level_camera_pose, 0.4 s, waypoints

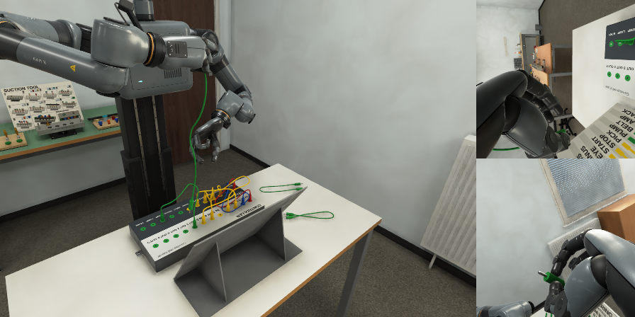R -87 112 718, 18 46 87, 98 -17 -11, 0, tips 18 35 107, 25 57 109, 6 45 65, -13 42 58. L -93 436 825, 18 67 -72, 97 0 24, 25, tips 17 -26 124, 25 -68 125, 6 -67 124, -13 -41 67. Base. Camera 763, 1 46 89, 100 -2 0
R478528429518546587598483489000t500500500i500500500m500500500r500500500 L477609456518567428597500524025t500500500i500500500m500500500r500500500 B500500500

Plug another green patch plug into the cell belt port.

R480528430518546587598483489000t501504498i500496498 Lr500500501
